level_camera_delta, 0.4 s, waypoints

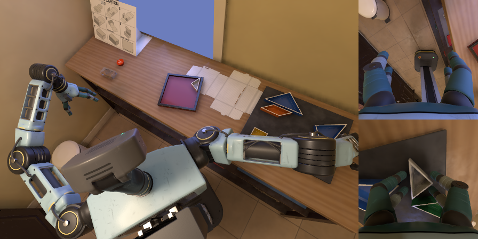R 491 923 186, 0 100 -1, -70 0 -71, 44, tips 19 -30 131, 19 30 131, -19 30 131, -19 -30 131. L -560 694 433, 0 100 0, 88 0 47, 112, tips 19 66 131, 19 -66 131, -19 -66 131, -19 66 131. Base. Camera 963, -13 90 42, 99 15 0

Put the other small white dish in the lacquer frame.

R501503501500500500501t500499500i500501500m500500500r500500500 L500500500500500500500 B500500500
